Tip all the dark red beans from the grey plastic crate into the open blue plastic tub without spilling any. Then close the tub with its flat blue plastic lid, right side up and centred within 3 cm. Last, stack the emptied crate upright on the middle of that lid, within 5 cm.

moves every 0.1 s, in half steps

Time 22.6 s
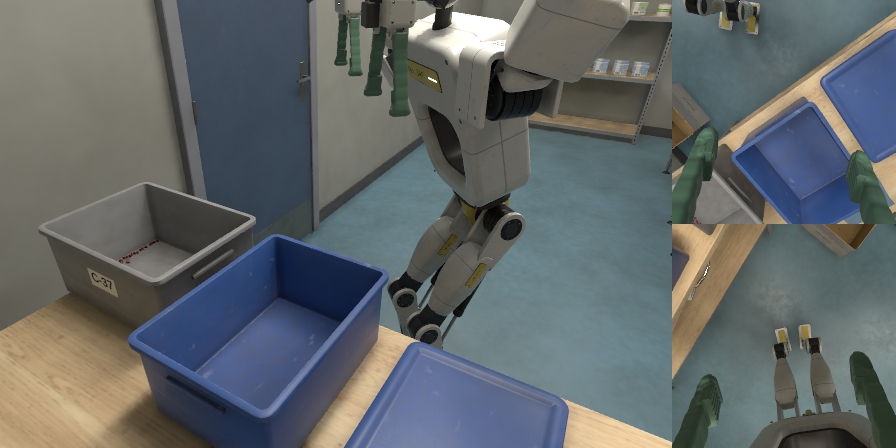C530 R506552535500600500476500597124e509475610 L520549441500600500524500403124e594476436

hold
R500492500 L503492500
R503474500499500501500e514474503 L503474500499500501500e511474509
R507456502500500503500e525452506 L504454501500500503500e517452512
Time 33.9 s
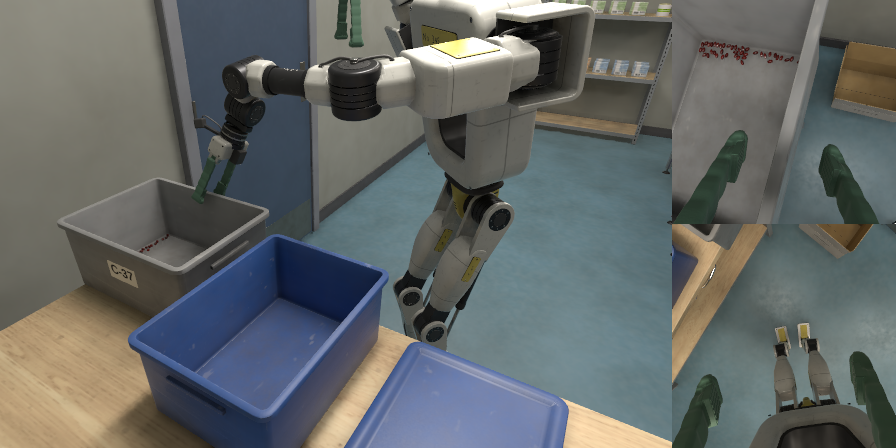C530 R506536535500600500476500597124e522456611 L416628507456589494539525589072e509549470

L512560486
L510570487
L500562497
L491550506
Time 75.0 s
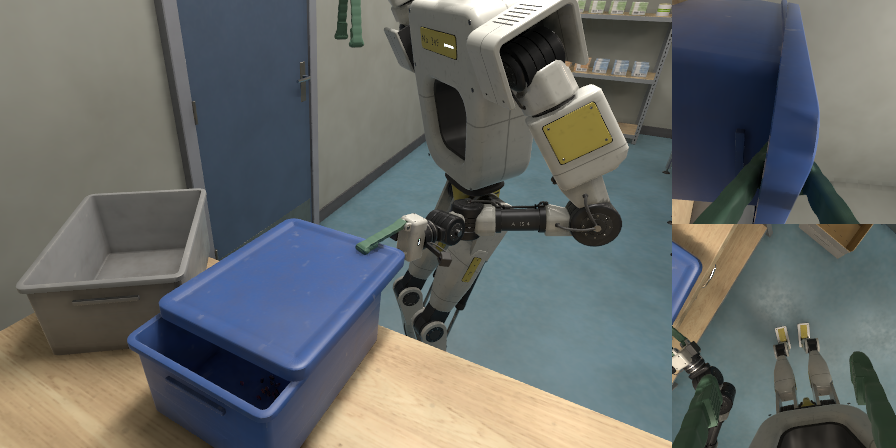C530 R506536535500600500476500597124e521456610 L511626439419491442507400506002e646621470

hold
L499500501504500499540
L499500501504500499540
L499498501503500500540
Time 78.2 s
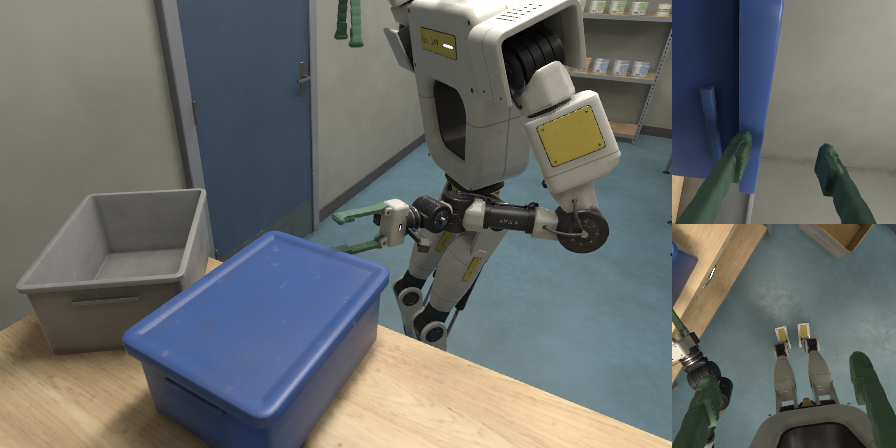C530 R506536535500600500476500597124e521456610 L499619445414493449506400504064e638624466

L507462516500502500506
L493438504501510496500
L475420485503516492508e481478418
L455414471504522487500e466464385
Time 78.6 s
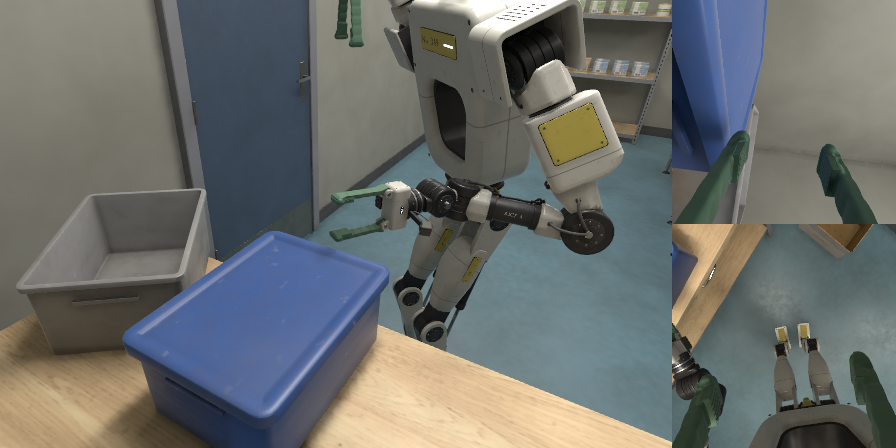C530 R506536536500600500476500597124e521456610 L498606445411496455503400502071e637622459

L445422467505526482500e464454379
L448444475503522480500e461450391
L455468491500516480500e456446398
L456476498499514482500e452432396
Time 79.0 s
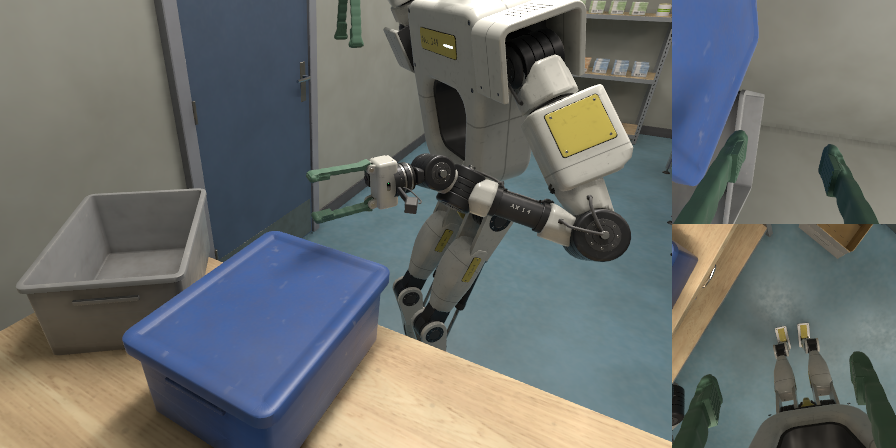C530 R506536535500600500476500597124e521456610 L487594440405510469490401501072e628612436

L458482497502514482500e449412388
L458486497502512482500e447394387
L460494499500510483500
L463498502500508483500
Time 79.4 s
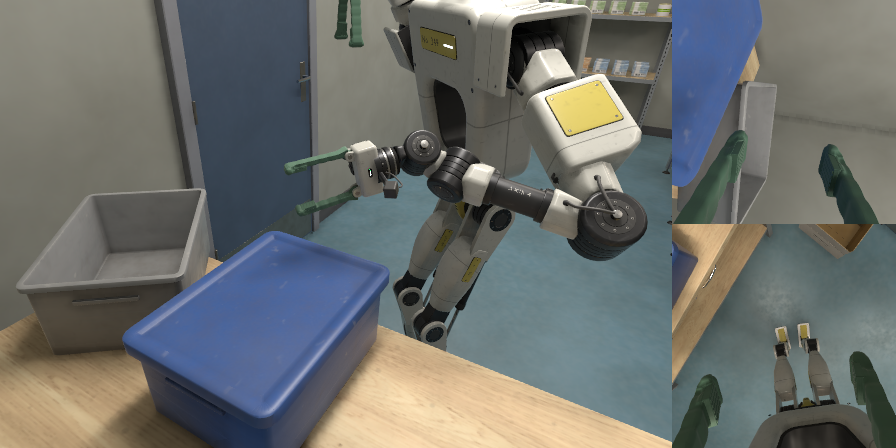C530 R506536535499600500476500597124e522456611 L477590439405521477478403502072e616594415

L466508508499506482500
L466504508500506483500
L466506505500506483500
L465508504500506483500
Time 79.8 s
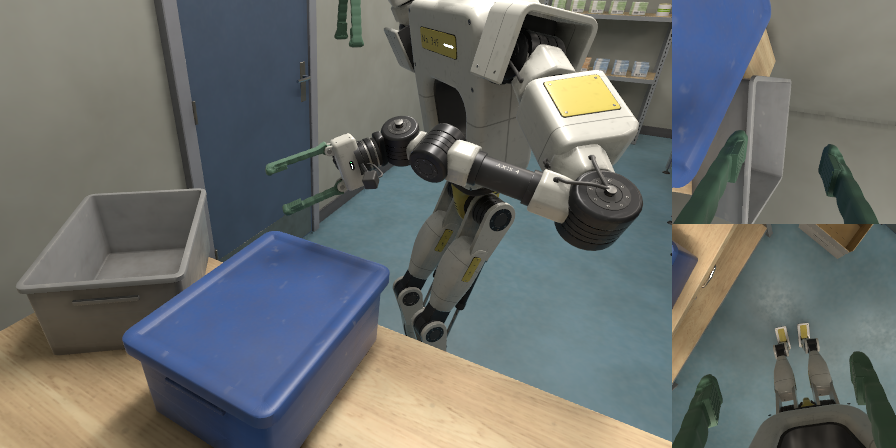C530 R506536535500600500476500597124e521456610 L470591441408533480466406503072e604583407

L465512507500506480500
L463516514499504479500
L460516516499504479500
L460518516499504479500
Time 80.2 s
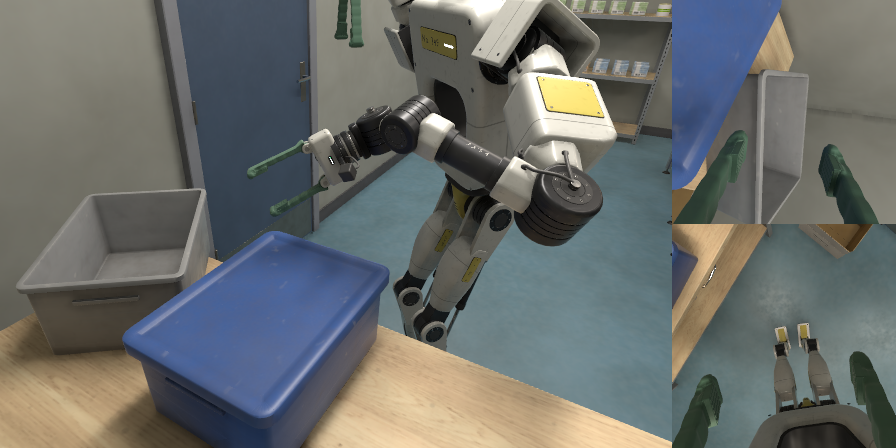C530 R506536535500600500476500597124e521456610 L462593443412545482454411505072e586581407

L462518515499502479500
L460520519500500477500
L457522522499500476500
L453522523498500475500
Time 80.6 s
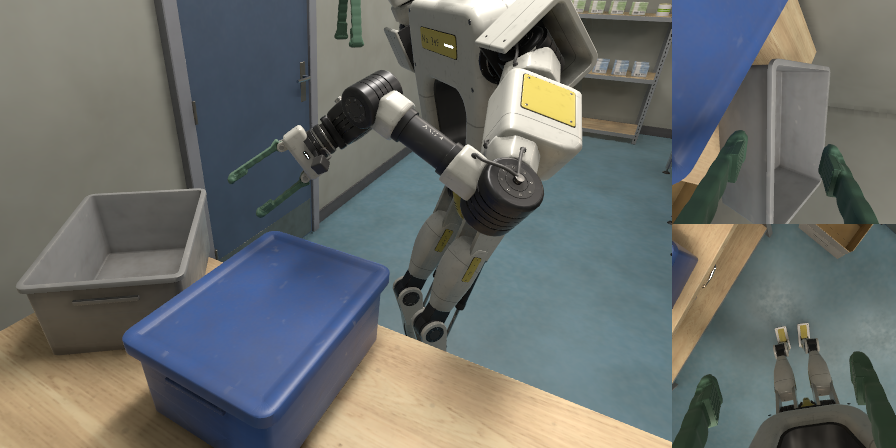C530 R506536535500600500476500597124e521456610 L453597447420557483441420506072e564579413

L453524526499498476500e401454532
L454524528499498476500e411424520
L457524525499496476500e419410520
L457522525499496476500e422414529
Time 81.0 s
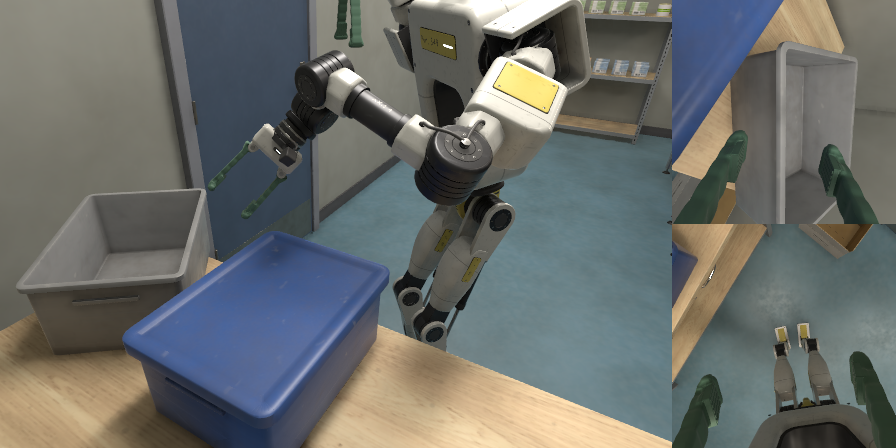C530 R506536535500600500476500597124e521456610 L443603452432570481428431506072e545566419

L457522528499496476500e424426540
L459526532499496476500e426436553
L453522535502494476500e424436565
L453522537502492473500e424440579
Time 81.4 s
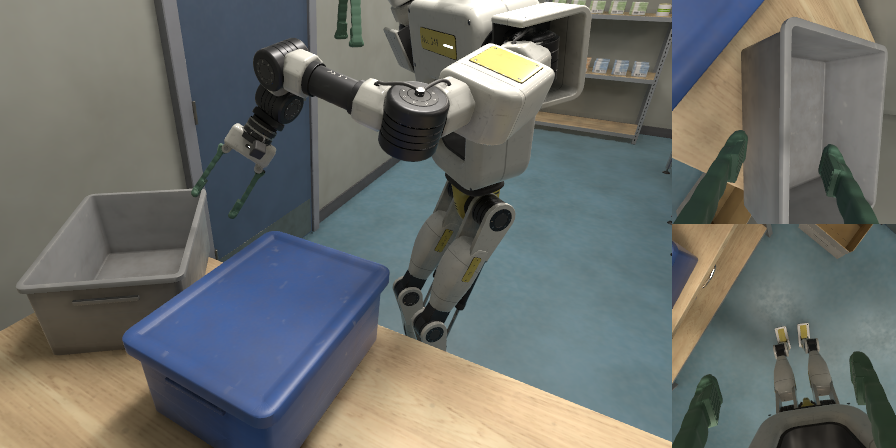C530 R506536535500600500476500597124e521456610 L433608459446581479416445503072e529551430

L456524538500492475500e425444592
L460516533500494477500e438450591
L467514529502494482500e451462587
L471514528502492484500e458468588
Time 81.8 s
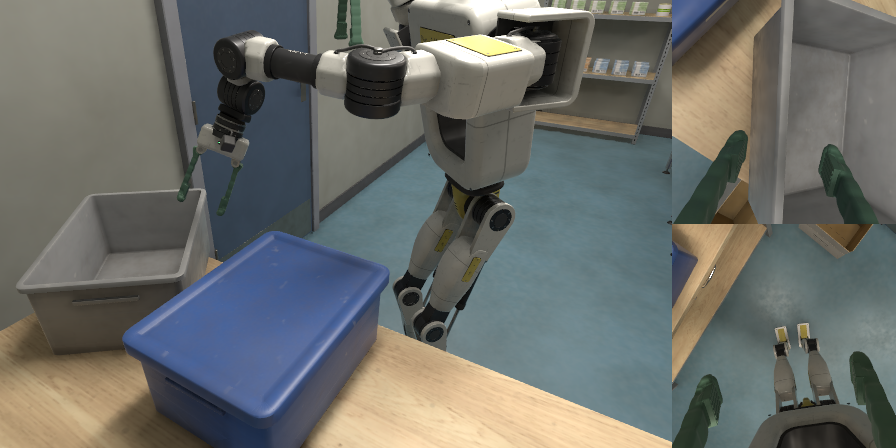C530 R506536535500600500476500597124e521456610 L424612466463590477408461498072e515540449

L471512525502494484500e459472598
L477512522500494486500e465480596
L480508520500494489500e473484593
L484506515500496492500e479490587
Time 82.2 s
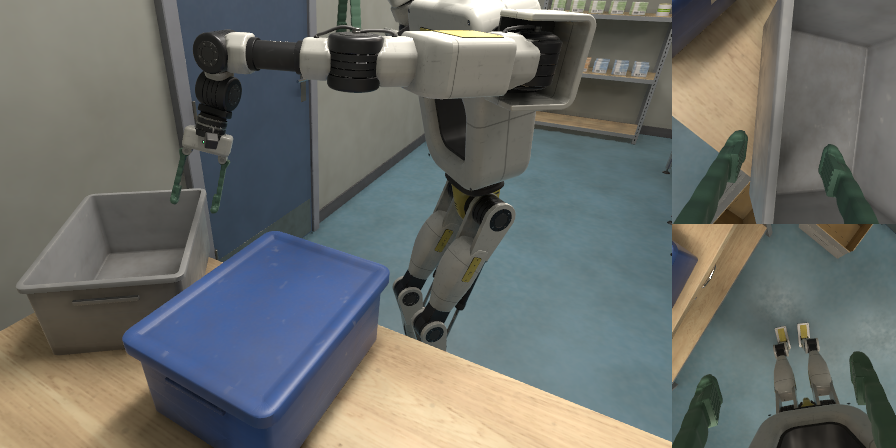C530 R506537535500600500476500597124e521457610 L419615471474594476404471493072e507536470

L490500507e491494554
hold
hold
hold
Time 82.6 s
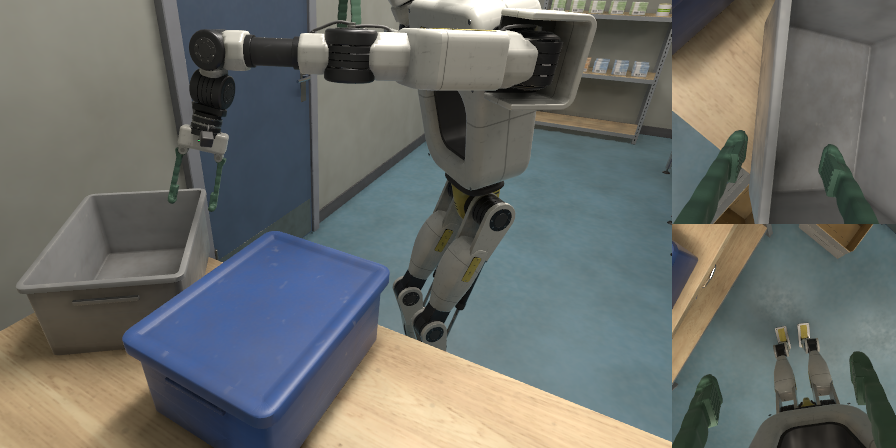C530 R506536535500600500476500597124e521456610 L418615472475594476404473492072e506535478

hold
L499502501
L499516499
L500536494501500501500
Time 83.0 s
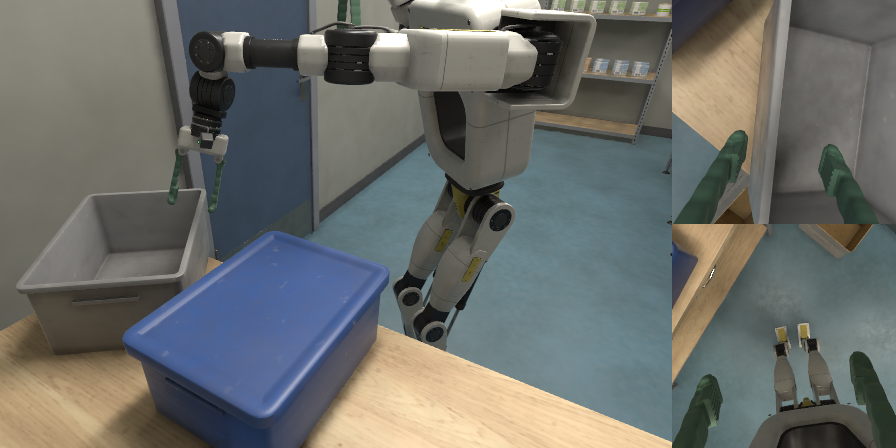C530 R506536535500600500476500597124e521456610 L417616472475594476404473492072e506536477

L500560489
L500576483501500504500
L499584482
L499582482501502504500
